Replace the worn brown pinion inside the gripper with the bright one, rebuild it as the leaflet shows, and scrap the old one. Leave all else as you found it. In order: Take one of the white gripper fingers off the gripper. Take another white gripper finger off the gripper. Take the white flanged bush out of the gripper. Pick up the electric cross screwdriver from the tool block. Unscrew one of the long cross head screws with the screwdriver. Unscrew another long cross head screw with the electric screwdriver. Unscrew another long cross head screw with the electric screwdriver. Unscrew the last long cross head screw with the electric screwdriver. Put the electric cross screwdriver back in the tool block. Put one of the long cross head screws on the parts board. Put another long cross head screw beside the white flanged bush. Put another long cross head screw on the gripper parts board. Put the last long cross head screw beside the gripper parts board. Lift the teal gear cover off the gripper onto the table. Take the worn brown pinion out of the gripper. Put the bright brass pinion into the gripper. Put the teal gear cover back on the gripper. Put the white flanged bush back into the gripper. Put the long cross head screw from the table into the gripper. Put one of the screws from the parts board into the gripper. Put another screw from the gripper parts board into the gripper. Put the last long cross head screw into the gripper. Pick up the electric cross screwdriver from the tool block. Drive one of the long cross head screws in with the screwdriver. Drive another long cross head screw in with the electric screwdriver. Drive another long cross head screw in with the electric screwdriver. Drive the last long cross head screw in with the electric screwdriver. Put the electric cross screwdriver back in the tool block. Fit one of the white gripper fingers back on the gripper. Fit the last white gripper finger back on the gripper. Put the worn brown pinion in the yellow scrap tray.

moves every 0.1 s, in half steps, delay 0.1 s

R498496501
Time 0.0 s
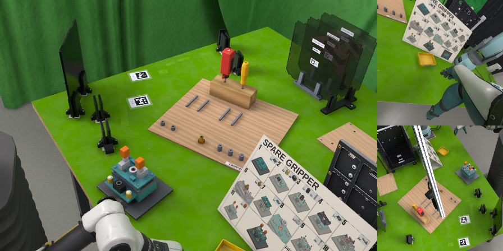C541 R492726379500600500597500525096t515488623i521606624m504606625r487607622l472604602e399713361

R496494499500496500500
R494488499500490500500
R491480494500482500500
R485472492500474500500
R482468490500470500500
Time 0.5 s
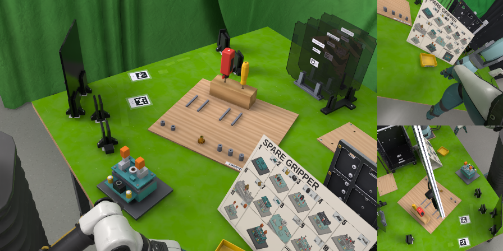C541 R491724378500600500594500533096t515488623i521606624m504606625r487607622l472604602e399712357

R480468489500468500500
R480470489500468500500
R480470489500468500500
R484474490500474500500
R487478495502480500500
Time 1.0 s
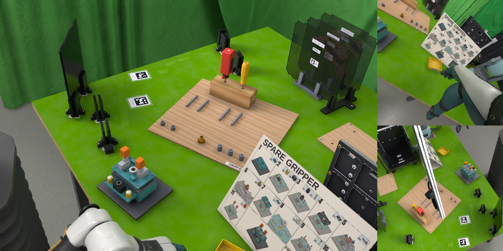C541 R486716374500600499581500558096t515488623i521606624m504606625r487607622l472604602e400704339

R492486498502488500500
hold
hold
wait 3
R499496504
hold
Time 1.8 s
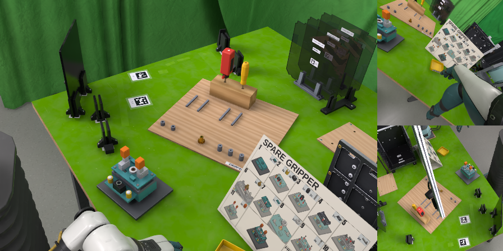C541 R485715374500600500577500564096t515488623i521606624m504606625r487607622l472604602e400699331

hold
hold
B500501500
B501507502
B502517504
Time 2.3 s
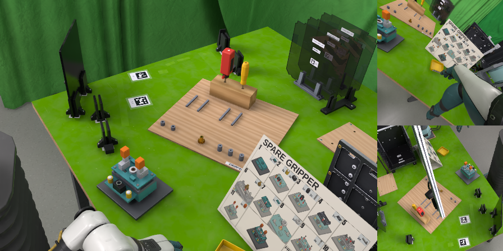C541 R485714374500600500577500564096t515488623i521606624m504606625r487607622l472604602e400699332

B503528507
B504539510
B505548512
B505555513
R500498500 B505561515
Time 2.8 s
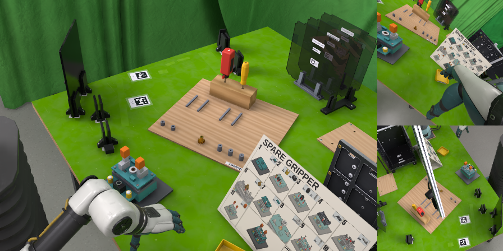C541 R483714398500600500575500566096t515488623i521606624m504606625r487607622l472604602e400700351

B506565516
B506566516
B506564516
B506561516
B505558515
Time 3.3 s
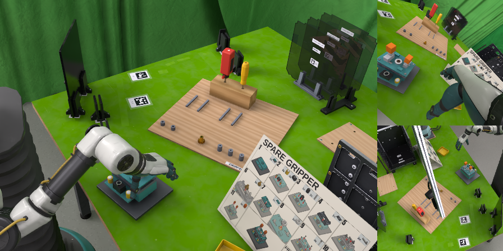C541 R478714441500600500571500571096t515488623i521606624m504606625r487607622l472604602e398699387

B504551513
B504542510
B504533508
B502522505
B501511503
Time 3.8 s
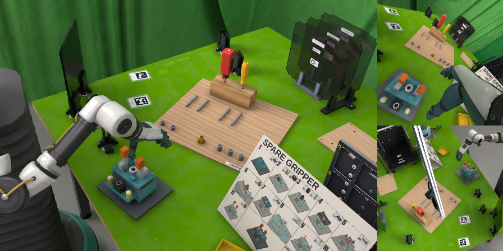C541 R473714469500600500568500574096t515488623i521606624m504606625r487607622l472604602e395699413

hold
hold
hold
hold
hold
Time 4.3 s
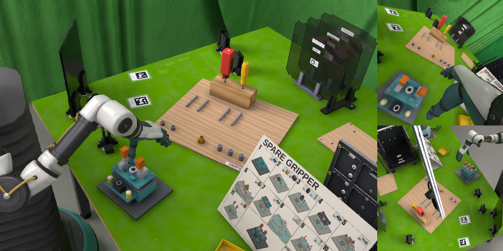C541 R474715470500600500568500574096t515488623i521606624m504606625r487607622l472604602e395699416

hold
hold
hold
hold
hold
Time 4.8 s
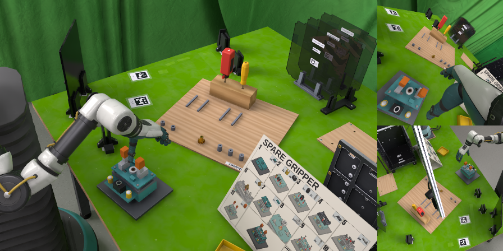C541 R473714470500600500567500574096t515488623i521606624m504606625r487607622l472604602e395699417

R499496504i501500500r500487501l500497502
Ri502500500m501500500r500460494l502476507
Ri502500500m502500500r502439468l506444494
Rr503450451l507439465
Rr502476453l504463454
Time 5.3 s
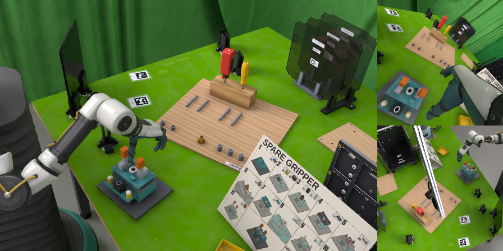C541 R473714471500600500567500574096t515488623i523605624m505606625r488552603l476560605e395699417

Rr501496474l501491465
Rr500500491l500500488
Rt500502501i501497501m500498500r500500498l501501495
R489520511t500512501i501485501m500488500
R476550523500502500500t500511501
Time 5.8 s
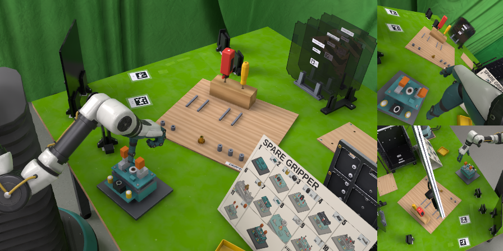C541 R473714471500600500568500574096t515489623i524604625m506605625r490540566l479539561e395699417

R476550523t500513501i500489500m500488500
R487524512t500512500i500491500m500488500
Rt500510500i500495500m500489500
Rt500504500i500496500m500495500
R499498502t500501500
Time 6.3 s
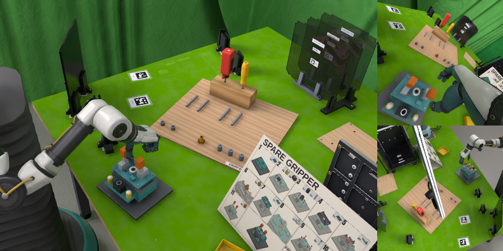C541 R470722474500600500568500573062t515508625i524585626m506585625r490540566l479539560e389705422

R499502502m500499500
R499512502t500504500i500496500m500495500
R499526502i500496500
R499542502t500504500i500495500m501495500
R499550504t500504500i500496500m501496500
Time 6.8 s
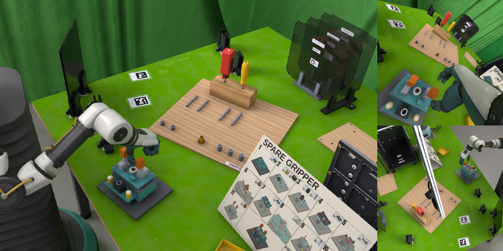C541 R470727473500600500568500573055t515511625i524581626m506580625r490540566l479539560e388706423

R500552504t500504500
R500550504t500504500i500497500m500497500
R499540504t501516498i499491499m499492498r500500497l500500498
R499526504t500501500i500499500m500501500r500500499l500500499
R499512504i500502500
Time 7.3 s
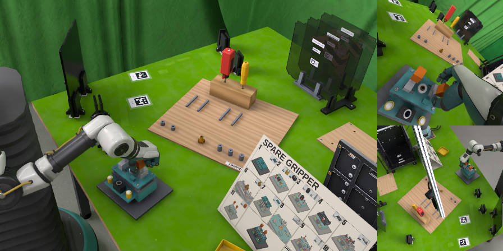C541 R470739474500600500568500573036t516522624i523573625m506573624r490540565l479539559e383710428

Rt499492500r500500501l500500501
Rt499497500r500500501
Rt500499500
hold
R497500501498500499500
R498502499
R498502499
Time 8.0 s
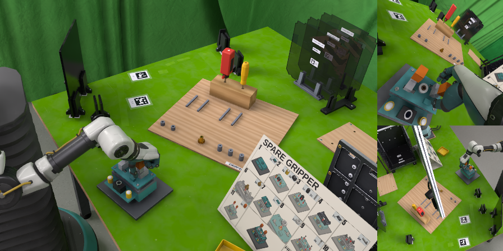C541 R470740474500600500568500573047t515516624i524577625m507578625r490540566l478539560e383711429

hold
hold
R499498502t500503500i500497500m500498500
Rt500505500i500495500m500495500
Rt500505500i500495500
Rt500505500i500495500m500495500
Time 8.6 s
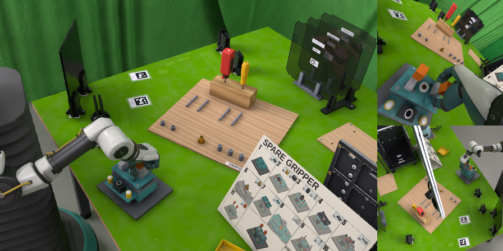C541 R470741474500600499568500573042t515518624i524574626m507575625r490540566l478539560e382711429

Rt500504500i500495500m500495500
Rt500504500i500495500m500495500
Rt500501500i500499500m500495500
Rt500503499i500498499m500499499
Rt501519495i499491497m499492497r500501498l501500498
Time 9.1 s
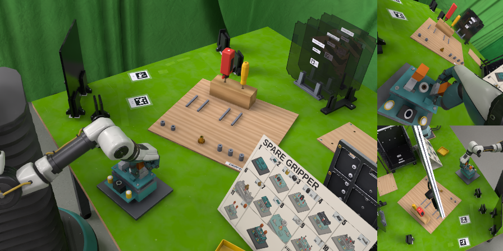C541 R470741474500600499568500573032t515522625i524569626m507569626r490540566l478539560e382711429

Rt503534488i498483495m499486494r500500497
Rt504540483i497480493m499482492r500500497l501500497
Rt505538484i497480493r500500497
Rt505538484i497478493m500482492r500500497l501500497
Rr500500497
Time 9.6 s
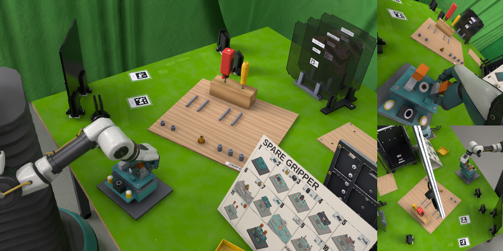C541 R470741474500600499568500573027t515526624i524568625m506567625r490540562l479539557e382711429

Rr500500497l500500498
Rr500501497l500500498
R499496504
R498496506r500501498l500501498
hold
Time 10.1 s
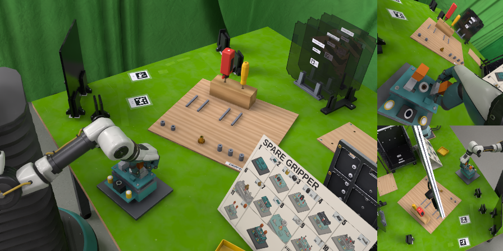C541 R470741474500600499568500573027t515525624i524568625m507567625r490540558l479539553e382711429

hold
Rr499501499l500501499
hold
R499494504
R499492502r500502499l500501499
R499490502
R499488504
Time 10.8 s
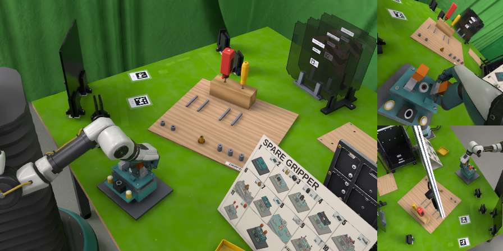C541 R470741474500600499568501573027t515525624i524568625m507567625r490542556l478541551e382711430

R499486504
R499486504
R497490501
R497494501
hold
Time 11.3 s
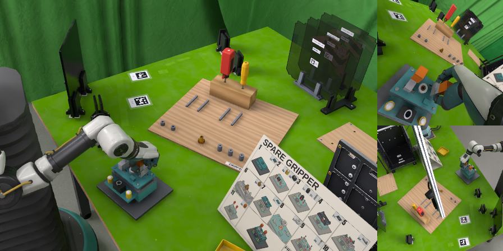C541 R470739474500600499568500573027t514525624i524568625m507567625r490543556l478542551e383711429

hold
hold
Rt508538484
hold
R498498499
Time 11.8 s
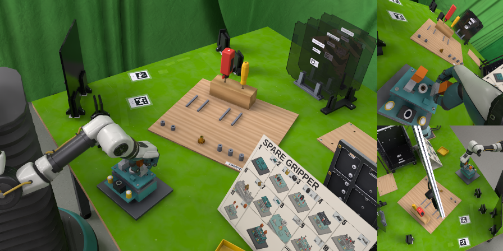C541 R470739474500600499568500573027t514525624i524568625m507567625r490543556l478542551e383711429

hold
hold
hold
R499492504
R497484503
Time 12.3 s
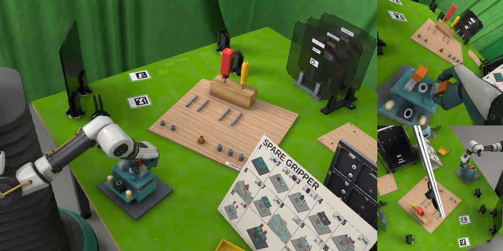C541 R470739474500600499568500573027t515525624i524568625m507567625r490543556l478542551e383710429

R497474503
R497470501
R497472501
R497480501
R499488504
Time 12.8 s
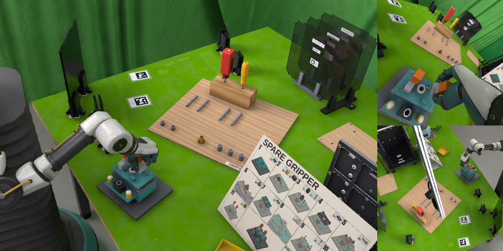C541 R469734474500600499568500573027t515525624i524568625m507567625r490543556l478542551e384709427

hold
hold
R499496502
hold
hold
R516498498
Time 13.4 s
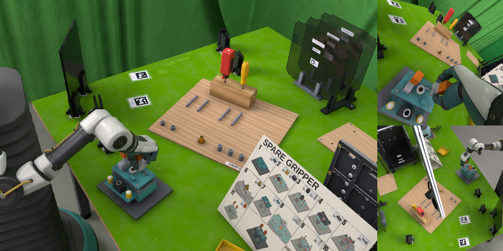C541 R469733474500600499568500573027t515525624i524568625m507567625r490543556l478542551e385709427

R536500495
R557502492
R569502488
R576500487
R574502486
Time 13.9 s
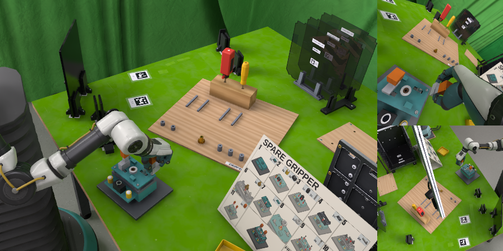C541 R482734472500600500568501573027t515525624i524568625m507567625r490543556l478542551e393707430

R569510488
R563522488
R554538489
R543552489
R531562493
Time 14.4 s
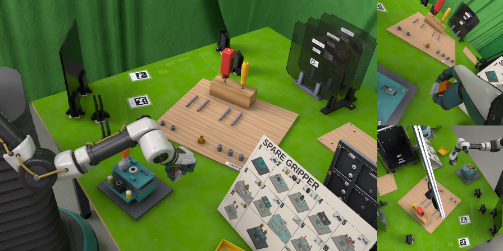C541 R499741468499600500568501573027t515525624i524568625m507567625r490543556l478542551e406703438

R520564497
R508568501
R503568503
R499554504
R499538502
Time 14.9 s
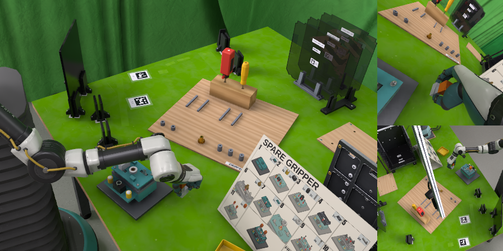C541 R503758468500600500568501573027t515525624i524568625m507567625r490543556l478542551e410702445

R497516501
hold
hold
R497496501i496478492m498483493
hold
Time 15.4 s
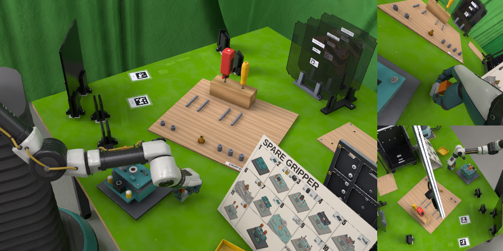C541 R503762468500600499568500573027t515525624i524568625m507567625r490543556l478542551e410702447

hold
R497498501i497475491m501488495
R497500501i497470489m501501501
hold
R497498501
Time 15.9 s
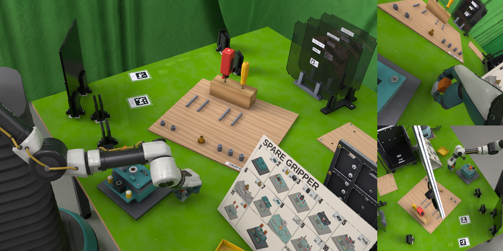C541 R503763468500600499568500573019t516530623i524572626m506556621r490543556l478542551e410702447

R497500501
R497502501
R498500499
R498500499t507532485i494469488
R498500499
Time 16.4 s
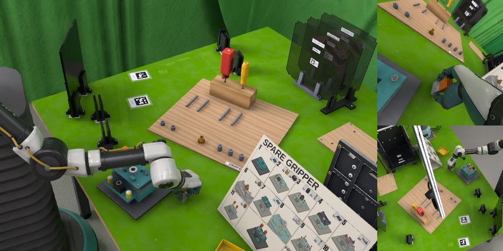C541 R503764468500600499568500573019t514530623i525572626m506557622r490543556l478542551e410702447

R497500501
R497500501m501502502
R496500500t500525490i503471491m501506504
R496500500t499521493i503473492m501509504
R497496501t499521492m501508503
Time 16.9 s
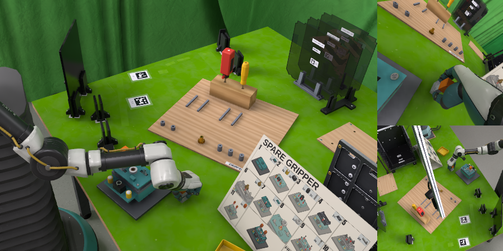C541 R503765468500600499568500573020t517530623i522573626m506558623r490543556l478542551e410701447

Rm500501500
hold
hold
Rt506521493
hold
Rt507520493i497479493
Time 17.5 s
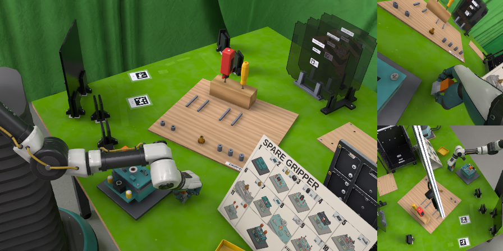C541 R503765468500600499568500573021t513530623i524572626m506561624r490543556l478542551e411701447

Rt506516495i497482494m501504501
R496498500t505512497i498484496m501506502
Rt504510498i498485497
R497498501t503508498i498486497
R497500501t503508498i498487497
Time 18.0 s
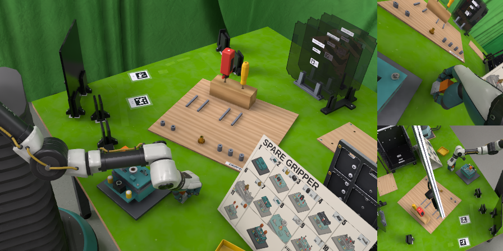C541 R503765468500600499568500573025t515528624i524572626m506564625r490543556l478542551e410701447

Rt503508498i498488497
R497498501t503509498m500501500
hold
hold
Rt502509498
Rt502508498
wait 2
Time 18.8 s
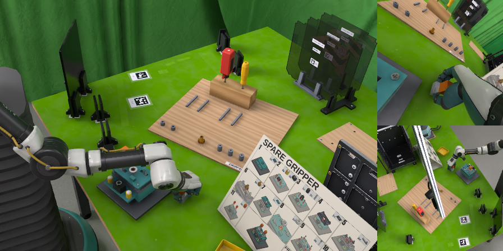C541 R503765468500600500568500573027t516526624i524570625m506565625r490543556l478542551e410701448

Rt501505499i499493499
Rt500501500i500499500m500501500
Rt500498500i500502500m500502500
Rt500496500i500504500m500504500
R497498501t500492500i500508500m500512500r500499501l500499501
Rt500490500i500510499m500514500r500499502
Ri500505499m500510500r500498506l501498505
Ri500501500r500499504l501499504
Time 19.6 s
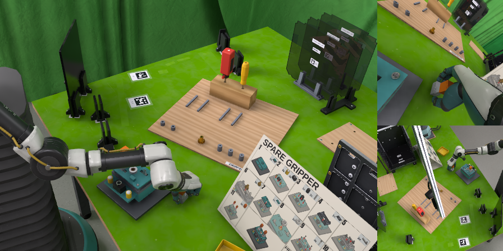C541 R503765468500600499568500573044t515518624i524579625m506576625r490542557l478541551e410701448

Rr500499506l501499506
Rr500499505
Ri500499500l500499504
Rl500500502
Rr500500501
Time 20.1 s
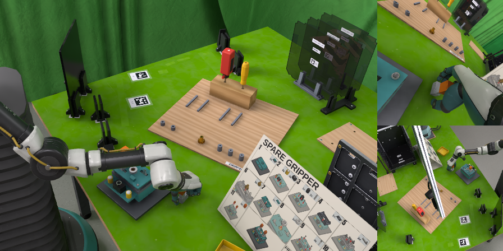C541 R503765468500600499568500573051t515514624i524580625m506580625r490540565l478539559e410701448

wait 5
R498494499
hold
hold
hold
R494478500t500502500i500499500
R494456498t500507500i500497500m500497500r500500499l500500499
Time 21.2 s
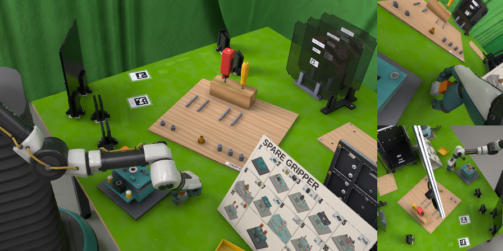C541 R503765467500600499568500573051t515514624i524579625m506580625r490540566l478539560e410701447

R495434496t500503500i500499500m500499500r500500501l501500500
R494420498t500499500
R491416501r500500501
R483422506
R462432509
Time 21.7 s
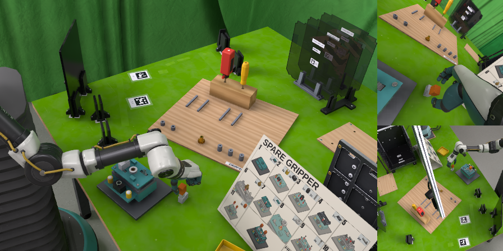C541 R502749467501600499568500573047t515516624i524578625m506579625r490540567l479539560e408702442

R444440512
R435444513
R433444512
R434446515502498501500
R434448515
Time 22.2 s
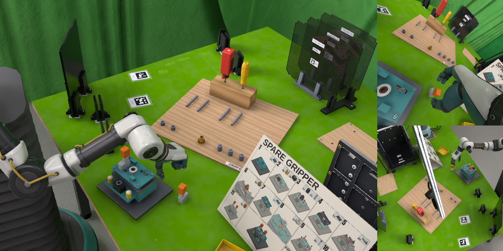C541 R490734469501600499568500573048t515515624i524578625m506579625r490540567l479539560e399705433

R428458519
R422466523
R419472526
R422476530
R423484532
